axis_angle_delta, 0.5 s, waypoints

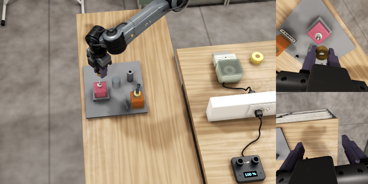R 463 17 260, 0 0 -100, 0 -100 0, 94. L 404 420 144, 0 0 -100, 54 -84 0, 29. Base. Camera 491 1451 1474, -13 -56 -82, -98 21 1

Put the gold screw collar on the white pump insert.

left position: 1.0 2.4 -1.9; rotation: 0.00 0.01 1.00 40.7; gripper: 0.1
base: 0.0 0.0 0.0
